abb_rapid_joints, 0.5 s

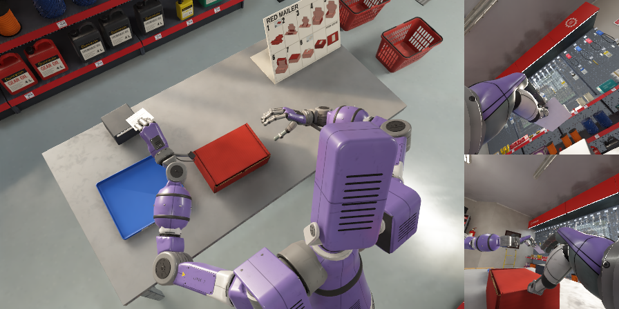R joints 79 66 -92 81 23 61 74, 481 -208 145, 11 90 -43, 52 31 79, 78, tips 15 0 124, 21 93 125, 4 93 125, -12 94 122. L joints 66 35 -50 88 139 40 -93, 716 185 232, 89 4 -45, -45 0 -89, 0, tips 15 -39 124, 22 -51 126, 4 -50 125, -13 -47 122. Torso joints 481. Base. Camera 89 331 1235, 32 -29 -90, -58 -81 6
T_ROB_R: MoveAbsJ [78.9,66.1,-92.0,80.9,23.0,61.0,73.5], vmax, fine, tool0;
T_ROB_R: g_MoveTo 78.3;
T_ROB_R: Set_thumb [15.1,0.0,124.1];
T_ROB_R: Set_index [20.9,93.4,125.2];
T_ROB_R: Set_middle [4.0,93.4,125.0];
T_ROB_R: Set_ring [-12.3,93.9,121.6];
T_ROB_L: MoveAbsJ [66.0,34.5,-49.9,88.4,139.0,39.7,-92.6], vmax, fine, tool0;
T_ROB_L: g_MoveTo 0.0;
T_ROB_L: Set_thumb [15.5,-39.2,124.0];
T_ROB_L: Set_index [21.5,-50.8,125.5];
T_ROB_L: Set_middle [3.9,-50.0,125.0];
T_ROB_L: Set_ring [-12.9,-47.1,121.6];
Set_torso [481.4];
Set_base [0.0,0.0,0.0];

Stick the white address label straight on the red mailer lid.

T_ROB_R: MoveAbsJ [79.0,66.2,-92.0,81.0,22.9,60.9,73.5], vmax, fine, tool0;
T_ROB_R: g_MoveTo 78.6;
T_ROB_R: Set_thumb [15.2,-0.1,124.0];
T_ROB_R: Set_index [20.9,93.5,125.2];
T_ROB_R: Set_middle [4.1,93.5,125.0];
T_ROB_R: Set_ring [-12.2,94.1,121.6];
T_ROB_L: MoveAbsJ [60.7,36.3,-51.7,101.9,138.8,48.3,-96.9], vmax, fine, tool0;
T_ROB_L: Set_thumb [15.3,-47.2,121.5];
T_ROB_L: Set_index [20.6,-43.7,122.7];
T_ROB_L: Set_middle [3.9,-49.4,124.7];
T_ROB_L: Set_ring [-12.5,-45.4,120.7];
Set_base [-0.2,-0.2,0.0];
